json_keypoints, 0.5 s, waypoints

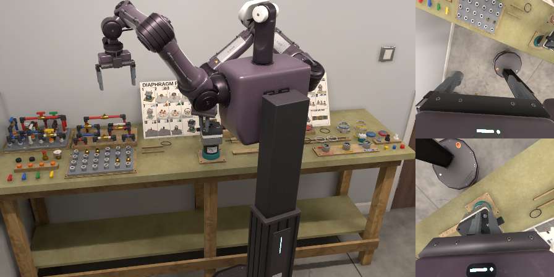R 401 73 183, 0 -1 -100, 67 74 0, 15. L 314 467 496, 0 0 -100, 0 -100 0, 110. Base. Camera -1135 756 1064, 80 -36 -49, -41 -91 0
{"right": {"points": [400.9, 73.6, 302.7, 389.2, 60.0, 182.8, 412.7, 85.8, 182.6]}, "left": {"points": [313.8, 467.2, 616.3, 313.5, 401.9, 496.5, 313.6, 531.9, 496.1]}, "base": [0.0, 0.0, 0.000]}

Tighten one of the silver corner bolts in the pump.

{"right": {"points": [401.7, 73.2, 302.6, 399.1, 63.3, 182.6, 403.3, 82.9, 182.6]}, "left": {"points": [314.2, 467.0, 616.5, 313.9, 401.6, 496.7, 314.0, 531.6, 496.3]}, "base": [-0.1, 0.0, 0.000]}
